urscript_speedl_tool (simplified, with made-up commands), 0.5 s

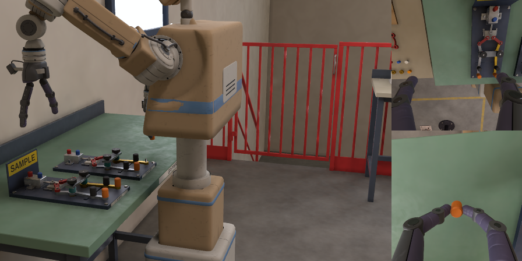R -174 541 1867, 0 100 1, -38 1 -92, 15, tips 0 -16 146, 0 15 147. L -424 319 1282, 0 100 0, 28 0 96, 126, tips 0 75 146, 0 -74 147. Base. Camera 1472, 0 27 96, 100 0 0

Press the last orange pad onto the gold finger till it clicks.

right: speedl(in_tool([0.096, 0.263, -0.002, 0.00, 0.00, 0.02]), a=5)
right: rq_move(254)
right: set_thumb([0.000, 0.000, 0.000])
right: set_index([0.000, 0.000, 0.000])
left: speedl(in_tool([0.000, -0.003, 0.001, 0.00, 0.00, 0.00]), a=5)
left: rq_move(0)
left: set_thumb([0.000, 0.000, 0.000])
left: set_index([0.000, 0.000, 0.000])
set_base([0.000, 0.000, 0.000])
